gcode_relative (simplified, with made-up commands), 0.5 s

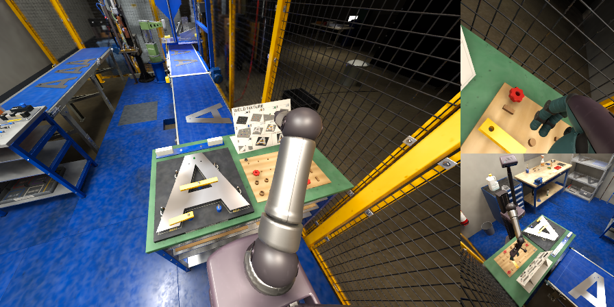R 558 -410 137, 0 1 -100, -9 -100 -1, 42, tips 15 18 124, 24 76 125, 6 76 125, -10 40 66, -21 40 59. Base. Camera 19 128 764, 66 -20 -72, -29 -96 0

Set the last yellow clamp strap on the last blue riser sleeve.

G91 G1 X5.5 Y-16.3 Z-59.4 A-0.2 B0.1 C-2.0 S42.5
